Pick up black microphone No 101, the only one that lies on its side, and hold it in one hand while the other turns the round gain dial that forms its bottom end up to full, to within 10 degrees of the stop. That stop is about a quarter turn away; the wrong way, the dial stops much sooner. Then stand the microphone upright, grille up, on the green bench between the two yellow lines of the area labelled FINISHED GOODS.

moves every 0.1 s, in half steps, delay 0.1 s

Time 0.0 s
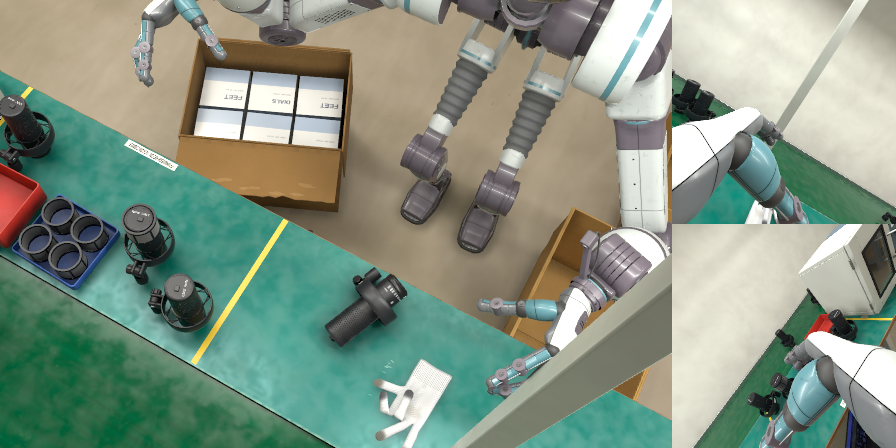C564 R442778465528531409405520477119t521487652i530630654m506630655e481861561 L577797341407537493500519598119t521513652i530370654m506370654e685872418

hold
R511492483498500488500t500501500i500499500 L499500503497504497500t500499500
R530480460493500468500t500506502i500496501m500498500 L496502508490508495500t500493502i500504501m500503500
R546470439493500451500t500501500i500499500 L494502508485512493500t500499500i500501500m500502500
R558468429496500440500t500505501i500497501m500499500e442456461 L493504511483514489500t500498501i500504501m500505500
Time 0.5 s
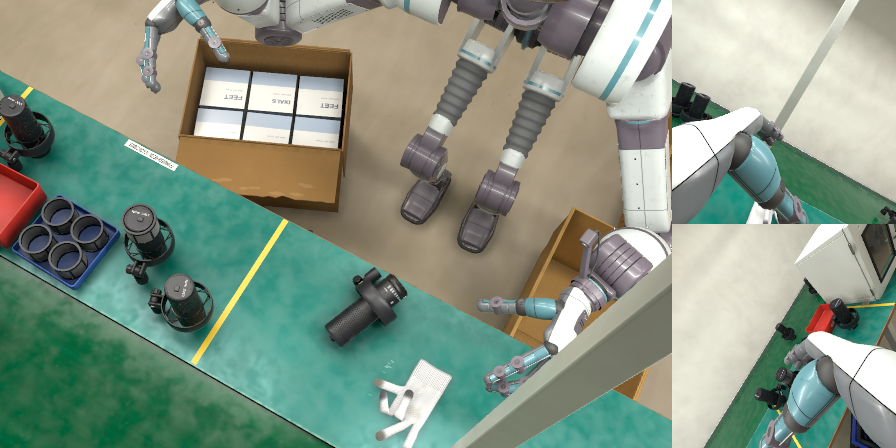C564 R447774458533522408410538476117t521490653i530627654m506629654e476857558 L576798342408540495505525597117t522509653i530373654m506372654e688870417

R559468428501502436500t500509502i500494502m500498501e437446459 L492502513481514488500t500496500i500505500m500505500
R558472431506502434500t500502500i500497500m500498500 L493504515479516488500m500505500
R556478438513502436500t500501500i500497500m500496500 L493502517478518491500t500495500i500504500m500505500
R555484440518504436500i500499499m500496499 L493504517478518491500t500497500m500501500
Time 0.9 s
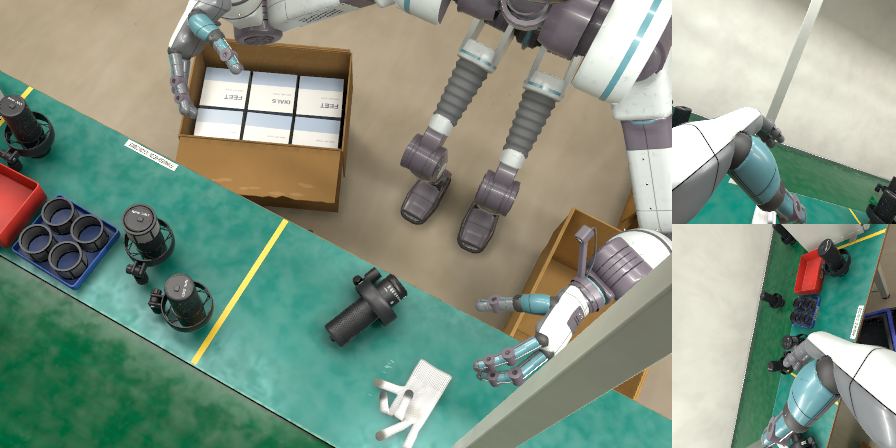C564 R460768444539508408436575480110t521494653i530622655m506626655e464845550 L575799345412547499518537591107t522505653i530379655m506378654e696865415

R553486445522504437500t500502500i500498500m500496500 L491504518477516489500t500486502i500509501m500505500
R552490448527506439500t500501500i500500499m500499500 L491504518477516489500t500498500i500502500m500502500
R548494451531506443500t500510501i500494501m500497500e444404486 L491504518476518492500t500498500i500503500m500505500
R547496452533508444500t500500499i500499500m500498500e449406482 L491504518476518492500t500501499i500502499m500505500
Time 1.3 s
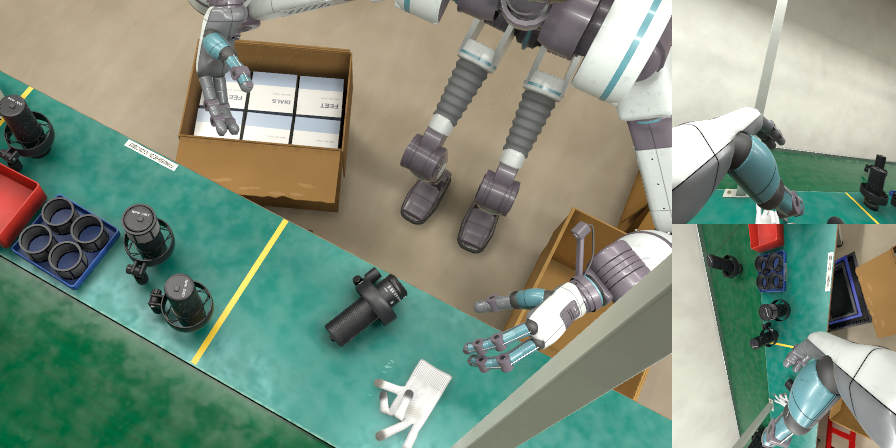C564 R472766432537510408478598501100t522500654i530618655m506622654e452828546 L573800350416554500534552579096t522499654i530384655m506383654e703860413

R545498454536510445500t500502499i500497500m500495500e458420464 L491506518476518492500t500498499m500505500
R543502455538510446500t500500499i500498499m500495500e466434446 L491506518476516492500t500497500i500504500m500505500
R542504456541510447500t500504500i500497500m500495500e469428456 L493506517476516493500t500496500i500506500m500505500
R540506458541512449500t500506501m500498500e474434456 L492506520476516493500t500495500i500506500m500505500
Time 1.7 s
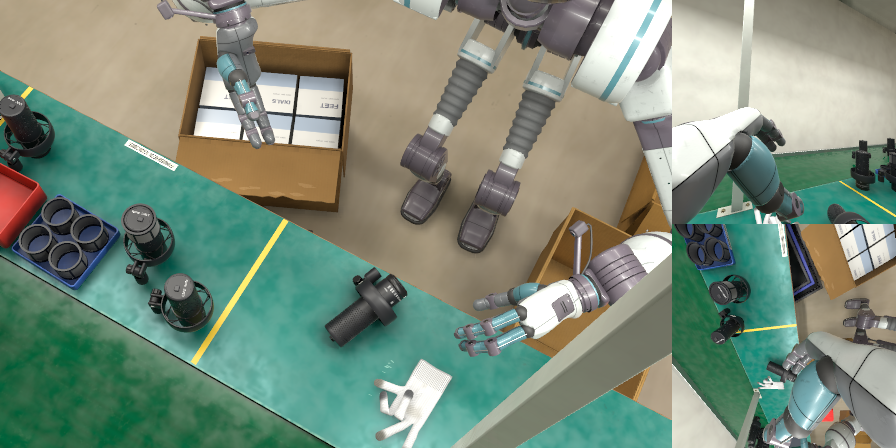C564 R480767424535520408513596526095t522500653i530616655m506617654e444813537 L571801353419559500544560566087t522496653i530389655m506388654e709854411

R539508461542514451500t500515501i500492501m500496500e484456438 L492504520475516494500i500505500m500505500
R540512458545514452500t500502500i500499500m500498500 L490506520475518494500t500496500i500504500m500505500
R539514454547516454500t500500499i500497499m500495500 L490506520475518494500t500496500i500505500m500505500
R538516457549518457500t500498499i500501499m500499500 L490508520475516496500t500496500i500504500m500505500
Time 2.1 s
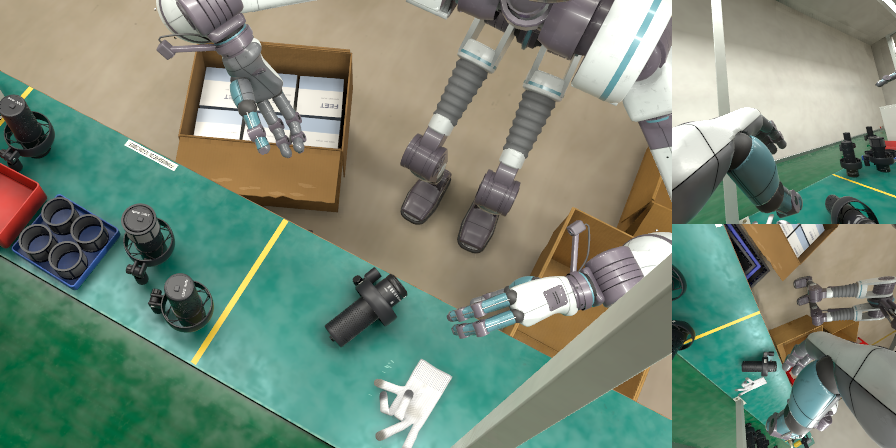C564 R488770416534537414546573550085t522507653i530612655m506613654e442806523 L569803357422563498554569549075t522491653i530396654m506395654e714848409

R538518459547518460500t500509500i500495500m500497500 L491506522473516497500t500496500
R537522460548520462500t500499500i500499500m500498500 L493506522473516497500t500495500i500504500
R536526458551522463500t500497500 L493508522473514497500t500489500i500508500m500504500
R534528458551524463500 L491510522474514499500t500499500i501500500m500501500
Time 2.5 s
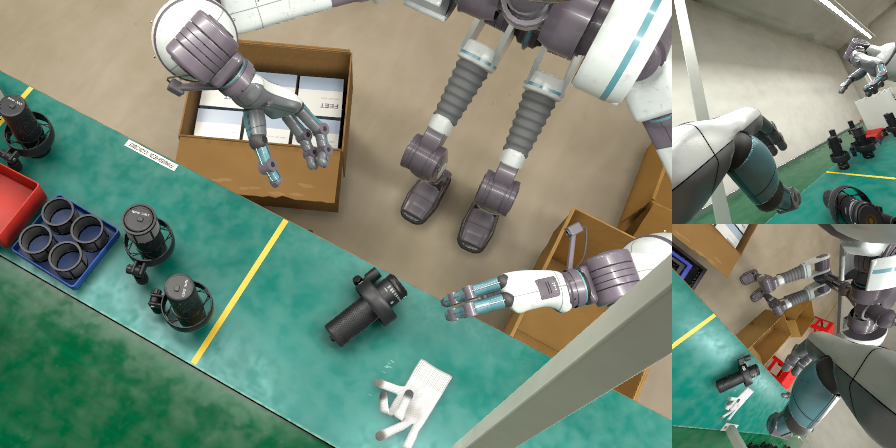C564 R495775408535557426570537561081t521508653i530609654m506611654e444806508 L568804361424564493560574529064t522484653i530401655m506399654e717844407

R534530458549526466500t500498500 L490510525474514499500i500497500
R532534459550526467500 L492508524474514499500
R533538456551528469500 L492508524474514499500m500499500
R531542457551530469500 L490510525472514499500
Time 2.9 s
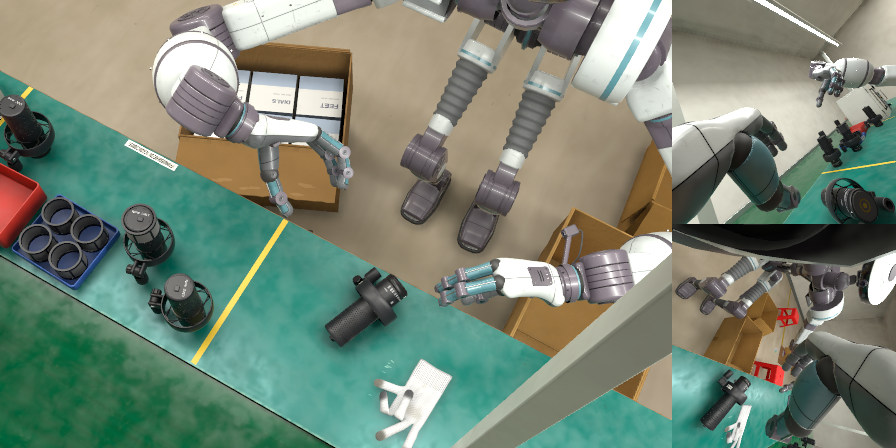C564 R502782400538573443585497552084t521506653i530610654m506610654e446808499 L566806366424564488563577508067t522486653i530399655m506399654e718843407

R530544458549532472500 L490512525473512501500
R528546458550532474500 L490512527473512501500
R530550458550534474500 L490512527473512501500
R527554457548536474500 L492512524473510503500
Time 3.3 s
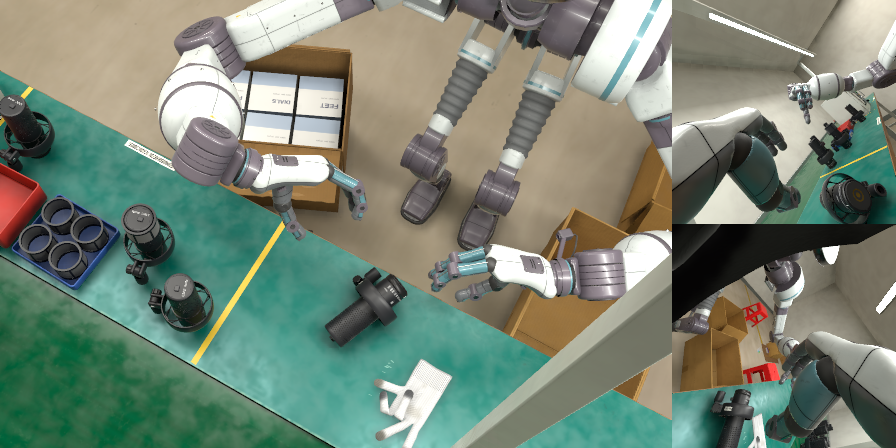C564 R509792392542583464590465524084t521506653i530610654m506610654e449811494 L563808371422560482563577487067t522486653i530399655m506398654e717845408

R525558457547538477500 L492512524475508502500
R523558458547540477500 L492512524475508502500
R523560458545540478500 L492512524475506502500
R520564459544542476500 L492512524478506504500
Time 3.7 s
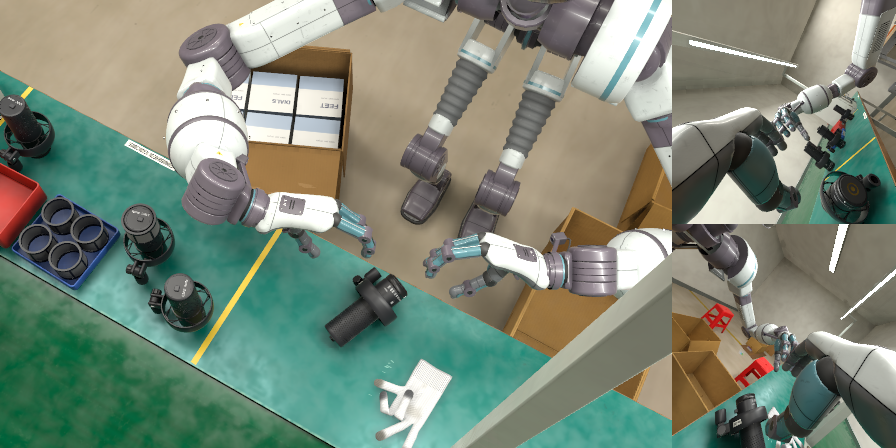C564 R514804384548586482585449485084t521506653i530610654m506610654e451816494 L562810375420555476560574470067t522486653i530399655m506398654e716848411

R518566460543544476500 L491512522478504504500
R515564463539544480500 L492512520477504502500
R513562466536542481500 L493510522480502503500
R512558468530540483500 L495510521482502502500
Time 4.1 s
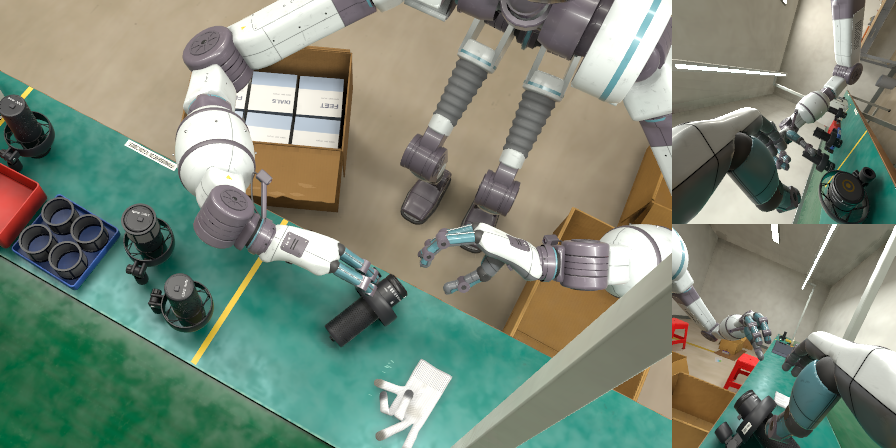C564 R518817377558581493566448446084t521506653i530610654m506610654e452820497 L560813380419549469558569457067t522486653i530399655m506398654e715851413

R510554473526538484500 L494510519482502502500
R509548478523534486500 L493510517482500502500
R505534485516524490500 L494508513488500502500
R502516493
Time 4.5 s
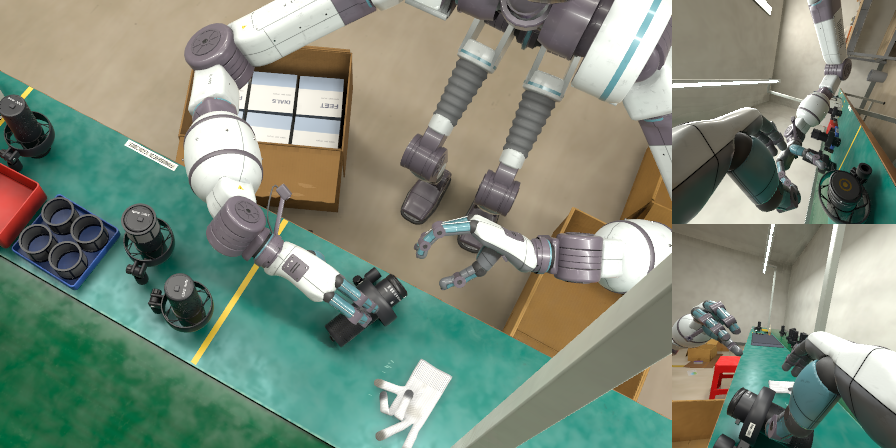C564 R521826372564576494547454424084t521506653i530610654m506610654e452822500 L558814383418544464557565449067t522486653i530399655m506398654e715854416

R499504498500504500500
L500500500500500500500
hold
R497516499
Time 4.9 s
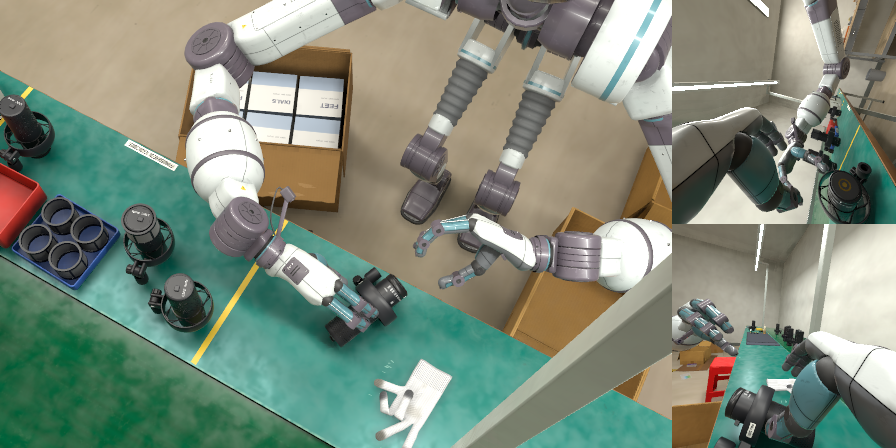C564 R520827371564576492545454423084t521506653i530610654m506610654e451822501 L558814383418544464557564449067t522486653i530399655m506398654e715854416

R495542493
R499560490 L500500500
R505562490
R512554492
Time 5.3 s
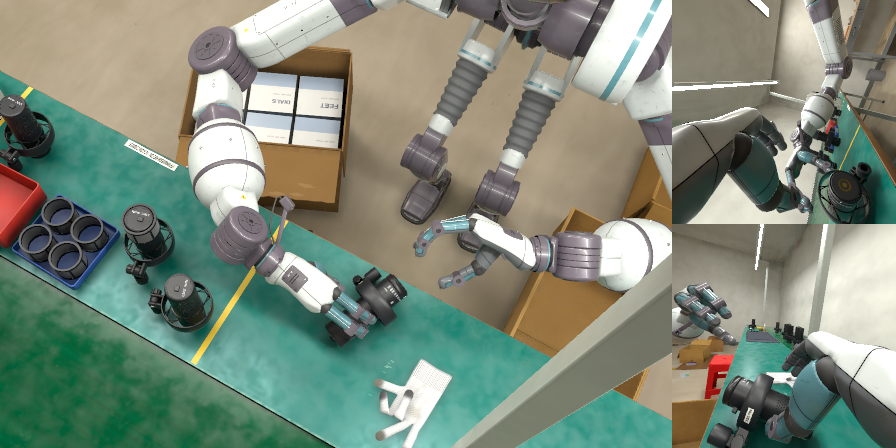C564 R521839369564576493545455423084t521506653i530610654m506610654e454827501 L558814383418544464557564449067t522486653i530399655m506398654e715854416

R521544495t500501500i500499500
R524536496t500504500i500495500m500496500
R523530498t500508500i500492500m500493500e512522498
R514520497t500510500i500490500m500490500
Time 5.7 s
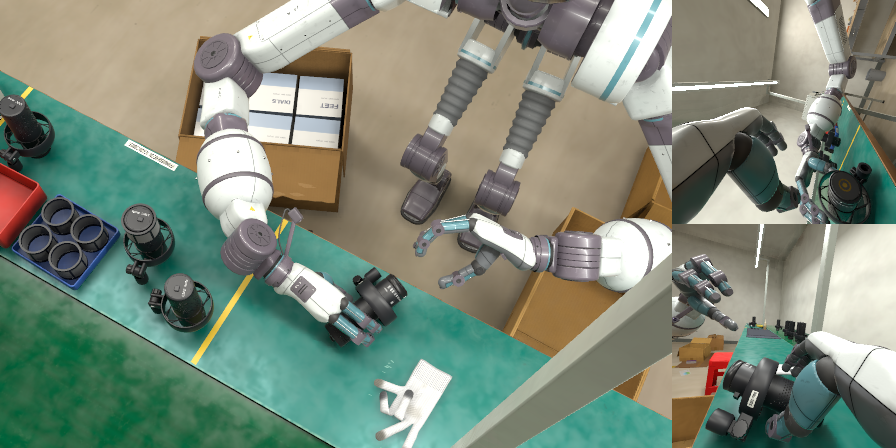C564 R525845369564576493545454423076t522510653i530605654m506607654e456831500 L558814383418544464557564449067t522486653i530399655m506398654e715854416

Rt500511500i500490500m500489500
Rt500510500i500495500m500490500
Rt500503500i500495500m500495500
Rt500497500i500494500m500495500
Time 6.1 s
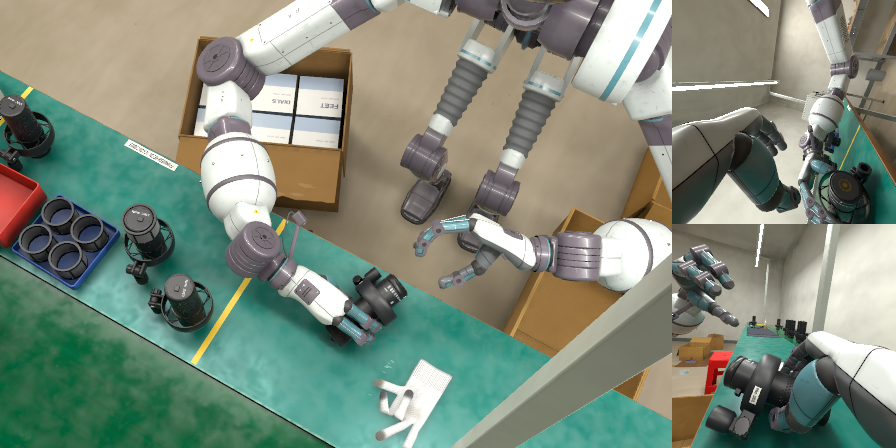C564 R525846369564576492545454423055t521520653i530595654m506594654e457832500 L558814383418544464557564449067t522486653i530399655m506398654e715854416

Ri500491500m500493500
Ri500489500m500491500
Rt500506500i500499500m500499500
Rt501518498i500493498m500499499
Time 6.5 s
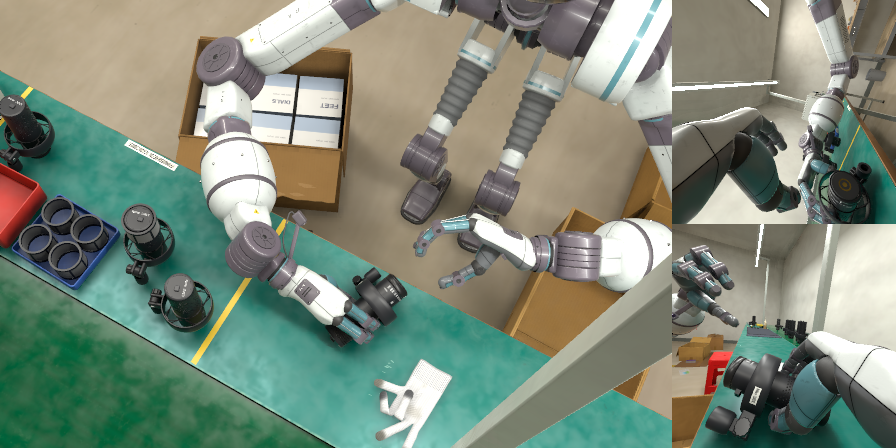C564 R525846368564576492545454423050t521518653i530588655m506587655e457832500 L558814383418544464557564449067t522486653i530399655m506398654e715854416

Rt502531494i500485496m500495497
Rt503536491i500478494m500490497
Rm500490497
Rt504537490i499474492m500487496
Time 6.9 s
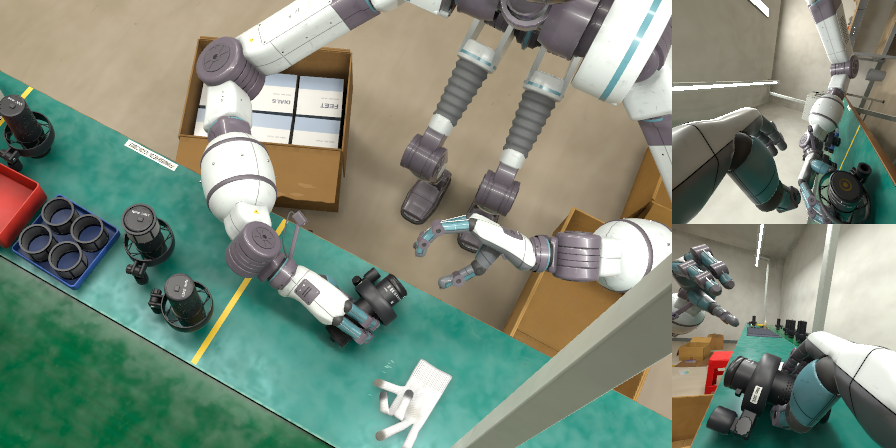C564 R525846368564576492545455423044t521524653i530589654m506588654e457832500 L558814383418544464557564449067t522486653i530399655m506398654e715854416

hold
Ri499474493
Rm501488497
hold
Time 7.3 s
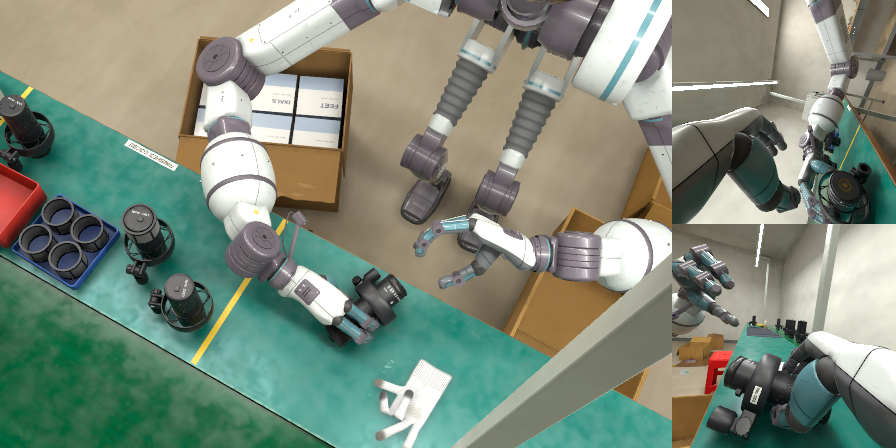C564 R525846368564576493545455423044t521523653i529588654m505587654e457832500 L558814383418544464557564449067t522486653i530399655m506398654e715854416

R501488502499502498500
R498472501501504496500
R494454500500508489500
R489442498501512485500
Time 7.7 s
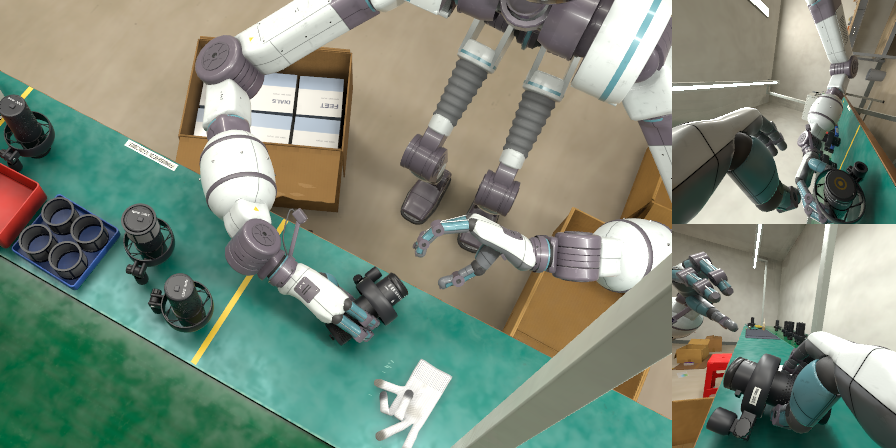C564 R525840368567573490540453421044t521523653i529588654m506587654e456831501 L558814383418544464557564449067t522486653i530399655m506398654e715854416

R484450497502516480500 L490506495
R480464497503518478500 L471516489
R477486495502518476500 L458522483
R476500493503516478500 L453524481
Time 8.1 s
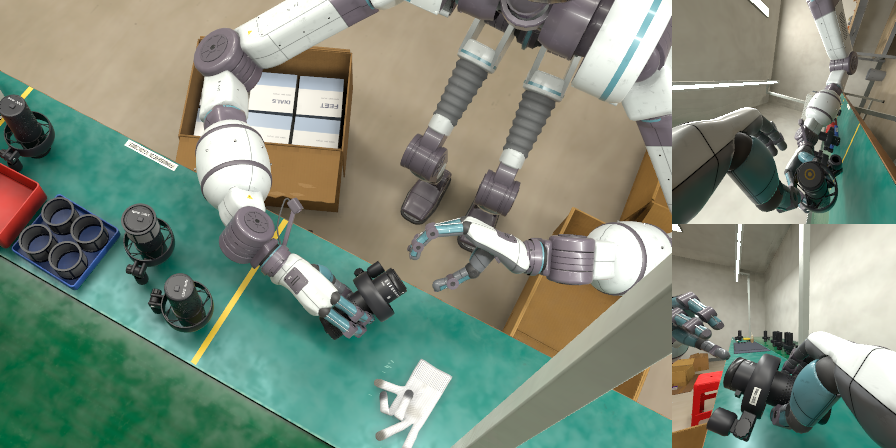C564 R522833367575564484525450417044t521523653i529588654m506587654e455832506 L554817381418544464557564449067t522486653i530399655m506398654e709856414

R478508493504516482500 L457522481
R479512495505514485500 L465520485
R486510496503510490500 L478512491
R493504498 L490504497
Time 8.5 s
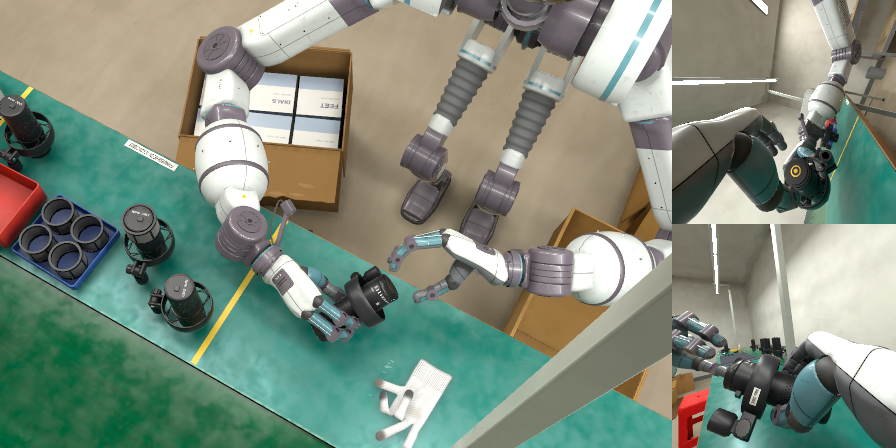C564 R518835366580557478512450414044t520523653i529588654m506587654e456835509 L546821378418544464557564449067t522486653i530399655m506398654e702860412

hold
hold
L500500500
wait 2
R503498501
hold
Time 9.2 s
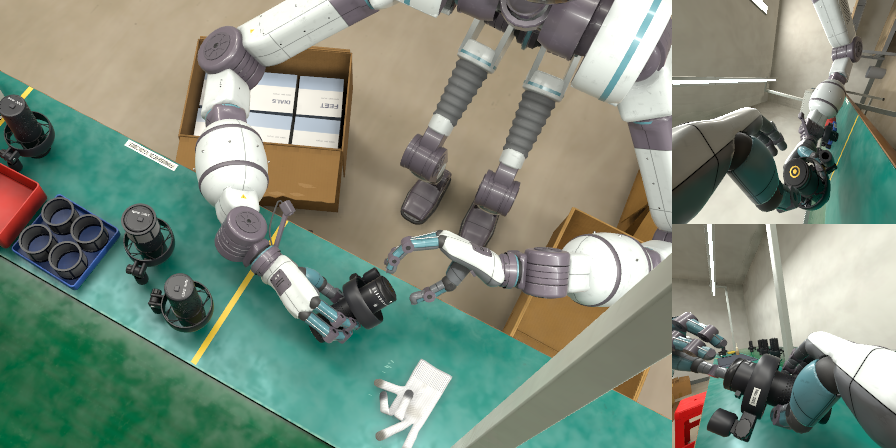C564 R518835366580556478511450414044t520523653i529588654m506587654e456835510 L546821378418544464557564449067t522486653i530399655m506398654e702860412

hold
L498502501
L489510500498498501500
Rt506538490 L478518499498496501500
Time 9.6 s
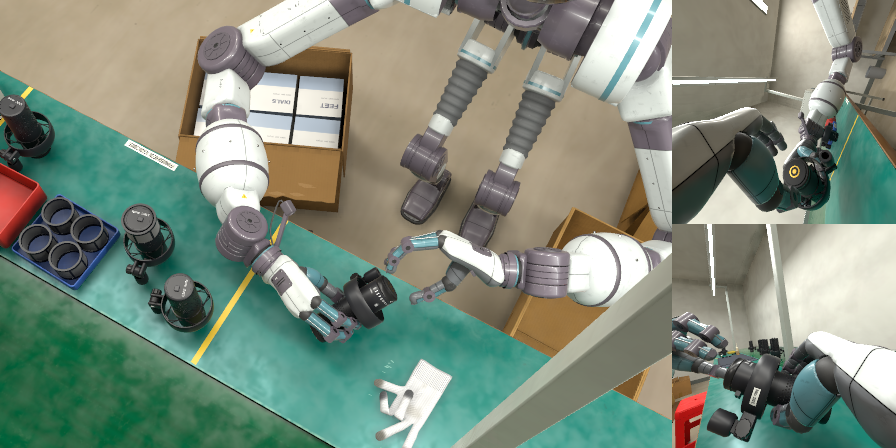C564 R518835366580556478511450414044t520523653i529588654m506587654e456835510 L544822377418543463557564449067t522486653i530399655m506398654e701861412

L473520497498496501500
L475518494
L481512494
R500498500 L485510495
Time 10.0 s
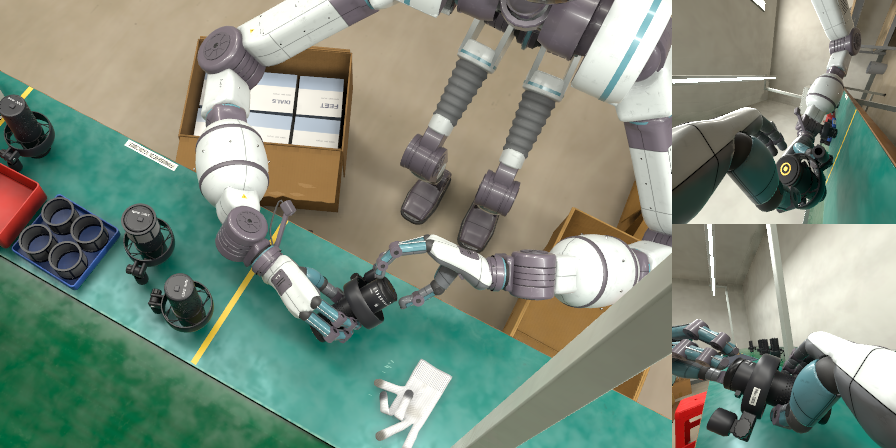C564 R518835366580556478511450414044t521523653i529588654m506586654e456835510 L540825376418543462557564449067t522486653i530399655m506398654e696863413

hold
L497502499
L500498500
Lt500496500i500504500m500503500
Lt500493500i500507500m500507500
Lt500490500i500510500m500510500
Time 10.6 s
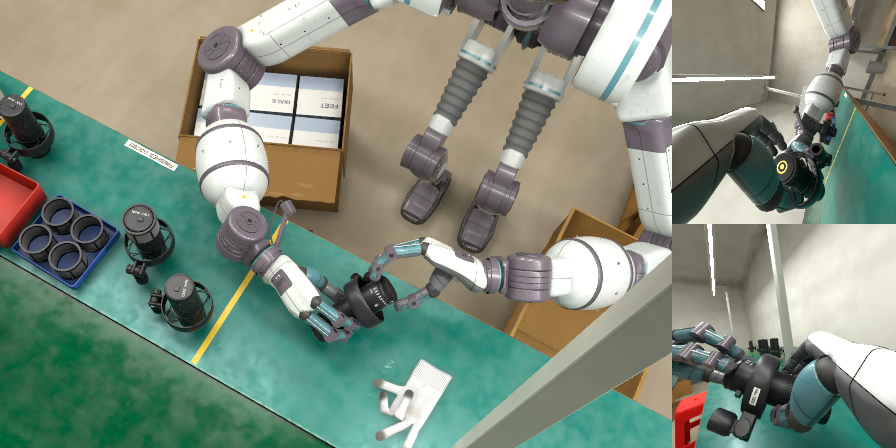C564 R518835366580556478511450414044t521523653i529588654m506586654e456835510 L539826376418543462558564449063t522484653i530401655m506400655e695864412

Lt500489500i500510500m500511500
R500498500 Lt500498500i500502500m500501500
Lt500496499i500502499m500498499
Lt500491498i500504499m500499499
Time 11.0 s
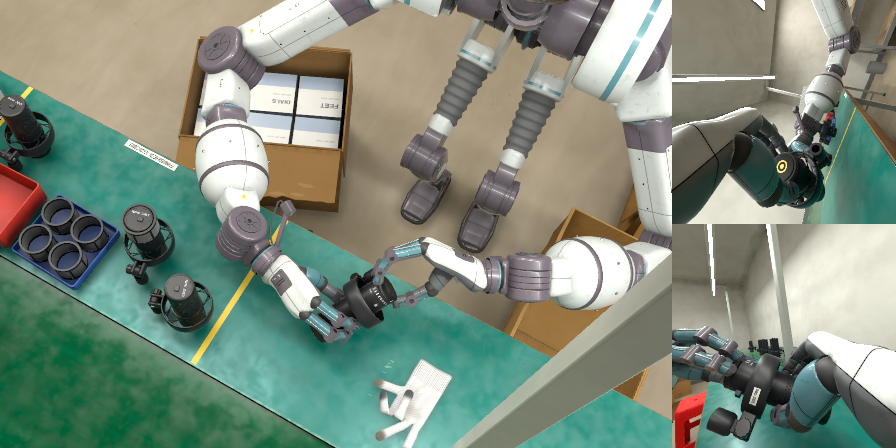C564 R518835366580556478511450414044t521523653i529588654m506586654e456835509 L539826376418543462558564449050t522477653i530408654m506407654e695864412

Lt500490498i500505499m500501499
L500500500492504496500t501489499i500508499m500504500
L500500500477512489500t501490499i500509499m500505500
L500498500462520484500
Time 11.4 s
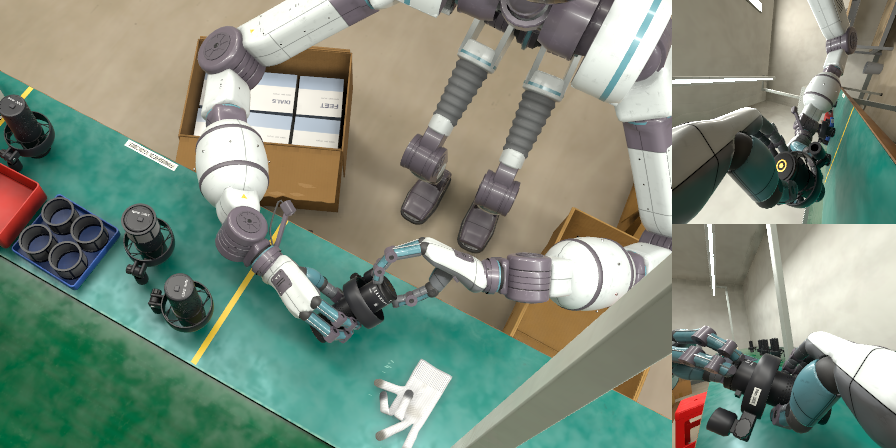C564 R518835366580556478511450414044t521523653i529588654m506586654e456835509 L539826376418543461558555440047t522476653i530409654m506409654e696861410

L500500500454524478500t501489498
L500500500449526476500
L500500500447528476500
Rt507538489i500476493 L500500500449528476500
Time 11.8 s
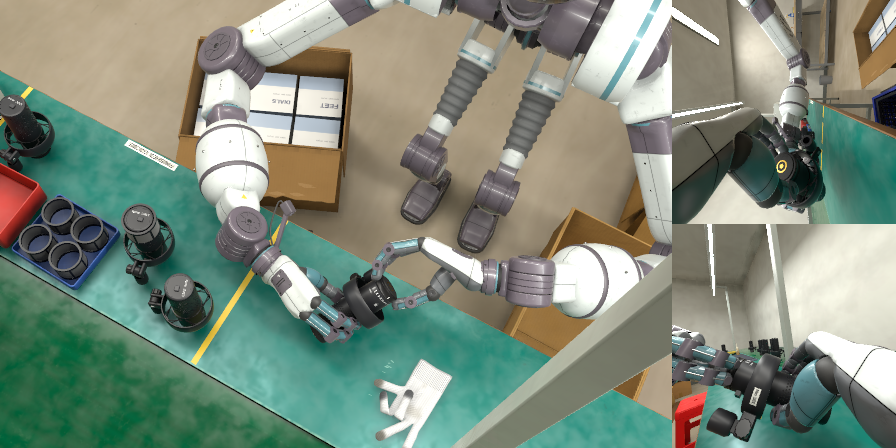C564 R518835366580556478511450414044t520523653i529587654m506587654e456835509 L539826376418542461552525418047t522476653i530409654m506409654e695851398

L500500500448528474500
L500498500448528474500
R500498500502502499500 L500498500448528474500
L500500500448528474500
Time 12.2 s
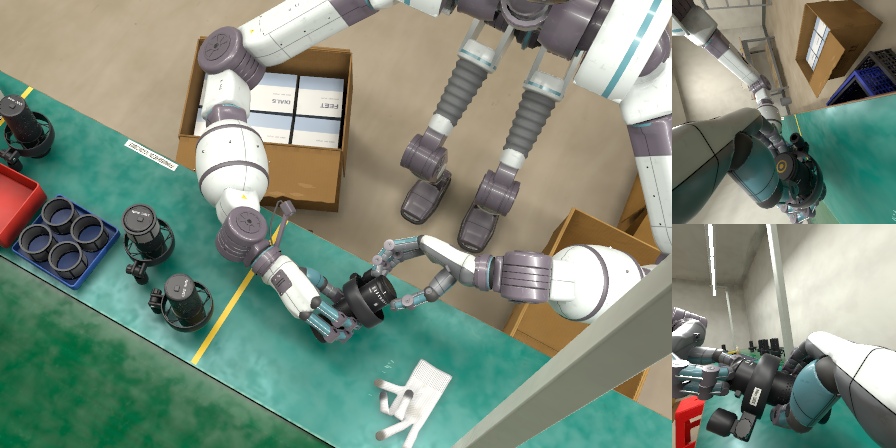C564 R518835366580556478511450414044t521523653i530587654m506587654e456835509 L539826376418542462535484408047t522476653i530409654m506409654e690841387

L500500500448526474500
L498498501448526474500
L498498501448526474500
L499498503453524476500
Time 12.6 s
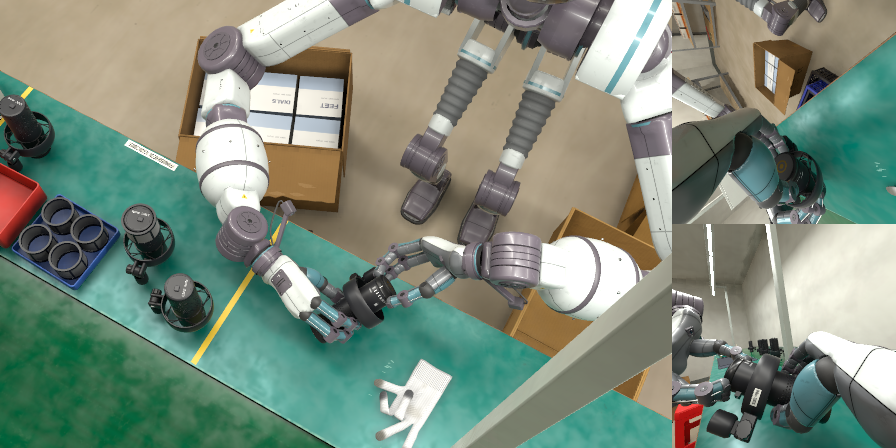C564 R518835366580556478511450414044t520523653i530587654m506587654e456835510 L539826375418543462511446417047t522476653i530409654m506409654e684831378

L501500502462520482500
L501500502477512489500
L500500500490504495500
Lt496488498
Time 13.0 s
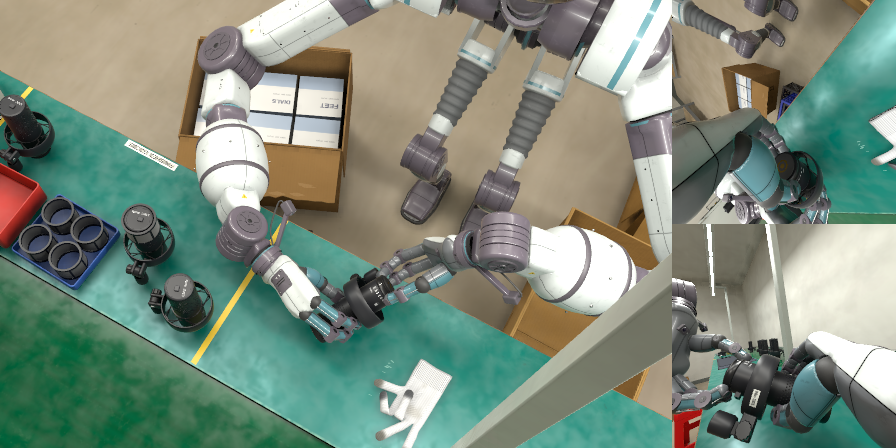C564 R518835366580556477511450414043t520523653i530587654m506586654e456835510 L539826376418543462498431427047t525477653i530409655m506410654e681826375

hold
Rt509538489
Lt497494499i500504499m500501499
Lt501500500i500501500m500501500
Lt500501500i500499500m500499500
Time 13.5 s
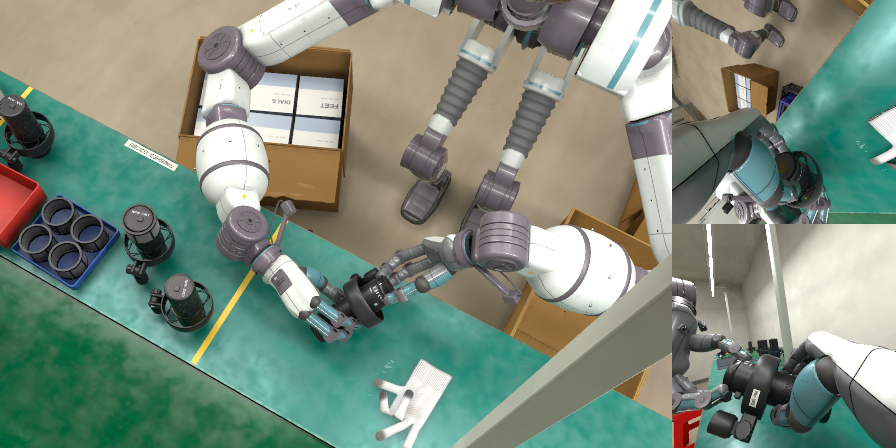C564 R518835366580556477510450414043t521523653i530587654m506586654e456835510 L539826375418543462498431427048t525478653i530408654m506410654e681826375

L499500503
Lt499500500i500498500m500498500
Lt499500500m500498500
L500500500t499504500i500495500m500494500
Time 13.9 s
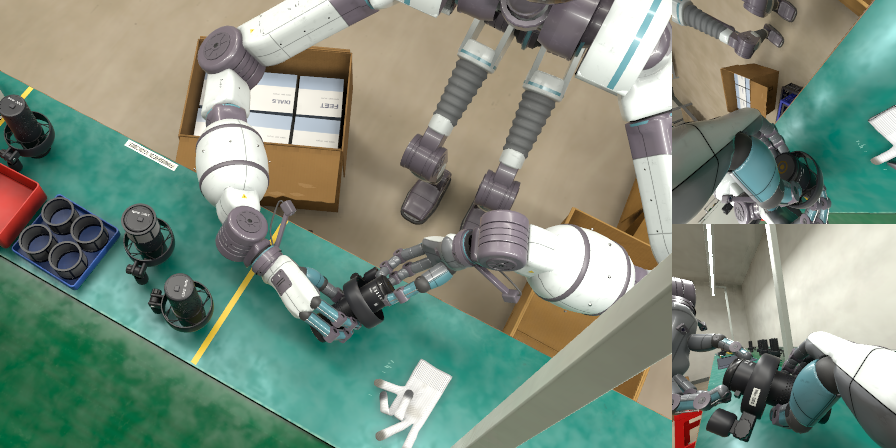C564 R518835366580556478511450414043t522523653i530587654m506586654e456835510 L539826376418543462498431428053t526480653i530406655m506408654e680826375

Lt497506500i500494500m500493500
Lt496505500
Lt496502500i500498500
Lt498499500
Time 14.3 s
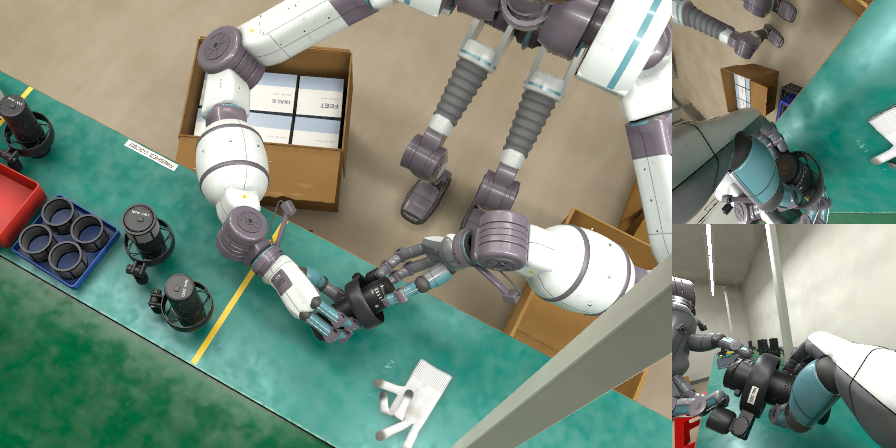C564 R518835366580556478511450414043t523523653i530588654m506585654e456835510 L539826376418543462498431428064t522485653i530401655m506402654e680826375

Lm500498500
L510494505t500501500i500497500m500495500
L526486512m500495500
R494496508497500503500 L536486519t500503500i500497500m500495501
R486494520493500509500 L537492521t500505500i500495500m500495500
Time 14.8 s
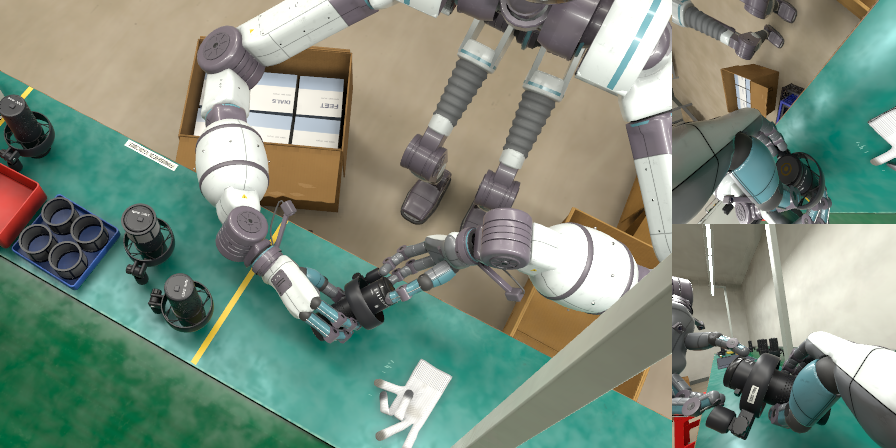C564 R518835366580556477511450414043t524523653i530588654m506585654e456835510 L542824377418543461498431428067t521485653i530399655m506397654e684825375

R472494535486500515500 L528504518t500508500i500492500m500493500
R463490545482500521500t504538489m500491497 L514518514t500510500i500490500m500492500
R453486553477500525500 L503522509
R445482560476500528500 L499514504
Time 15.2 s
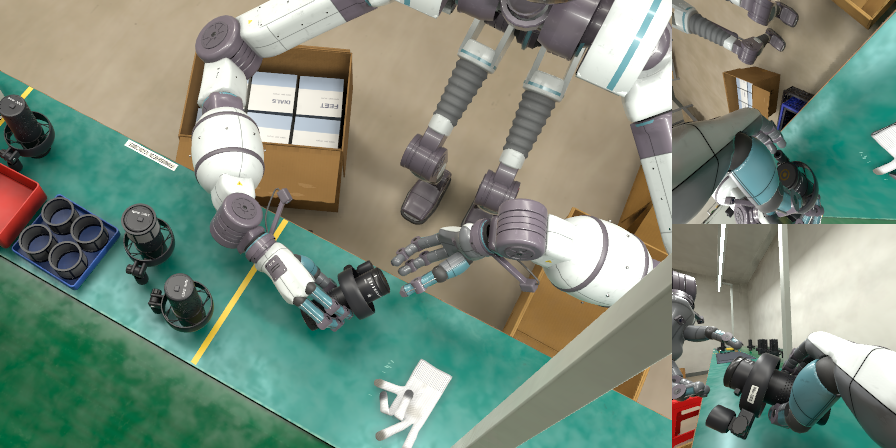C564 R512834373572563470517443420043t523523653i530588654m506585654e453833520 L547826381418543461498431428086t521495653i530389655m505389655e689826377

R438478564476500530500
R434474566476500530500e491482575 L500500500
R430472565476500530500
R428474566479500531500
